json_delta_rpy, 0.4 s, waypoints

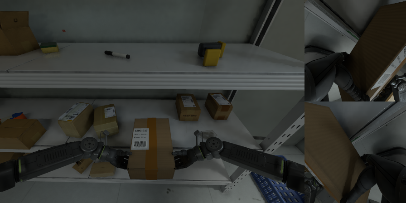R 422 -77 745, -21 97 13, 18 16 -97, 81, tips 12 -17 100, 17 100 96, 3 96 103, -11 94 101, -24 88 86. L 422 81 748, -20 -97 13, -17 16 97, 81, tips 12 15 100, 17 -103 94, 3 -99 100, -11 -97 99, -24 -94 81. Base. Head 0 37. Camera 142 0 1274, 80 0 -60, 0 -100 0

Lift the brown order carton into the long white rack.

{"right": {"position": {"x": 5.8, "y": 4.1, "z": 2.9}, "rotation": {"roll": 0.5, "pitch": 0.3, "yaw": 0.0}, "thumb": {"thumb_x": -0.8, "thumb_y": 24.5, "thumb_z": 5.3}, "index": {"index_x": 1.0, "index_y": -2.8, "index_z": 2.1}, "middle": {"middle_x": 1.5, "middle_y": -19.3, "middle_z": 3.1}, "ring": {"ring_x": 1.0, "ring_y": -8.0, "ring_z": 1.9}, "little": {"little_x": -0.5, "little_y": 0.2, "little_z": -0.2}}, "left": {"position": {"x": 7.3, "y": -2.9, "z": 2.3}, "rotation": {"roll": -0.3, "pitch": -1.0, "yaw": 0.2}, "thumb": {"thumb_x": 0.8, "thumb_y": -21.3, "thumb_z": 5.1}, "index": {"index_x": 0.7, "index_y": 4.4, "index_z": 2.7}, "middle": {"middle_x": 0.3, "middle_y": 15.5, "middle_z": 3.5}, "ring": {"ring_x": 0.9, "ring_y": 7.5, "ring_z": 3.0}, "little": {"little_x": 0.4, "little_y": -1.2, "little_z": -1.1}}, "base": {"forward": 0.6, "left": 0.1, "turn_left": 0.0}}
